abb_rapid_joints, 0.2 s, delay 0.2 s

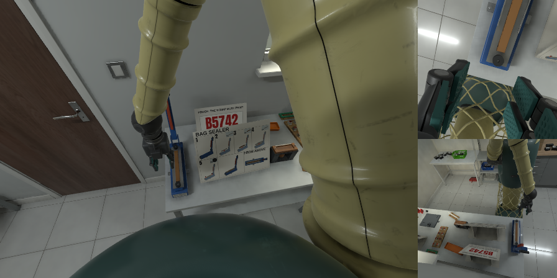R joints 145 -13 38 121 -27 -26 60, 503 124 293, -1 0 -100, 5 -100 0, 50. Torso joints 802. Base. Head -8 49. Camera 127 -9 847, 65 -9 -76, -13 -99 0
MoveAbsJ [144.7,-13.1,37.5,121.3,-27.5,-25.9,60.0], vmax, fine, tool0;
g_MoveTo 50.2;
Set_torso [801.9];
Set_base [0.0,0.0,0.0];
Set_head [-7.6,49.1];

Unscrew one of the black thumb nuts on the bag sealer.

MoveAbsJ [139.0,-14.6,33.7,122.2,-37.8,-20.0,67.3], vmax, fine, tool0;
Set_base [0.2,0.0,0.0];
Set_head [-7.7,48.9];
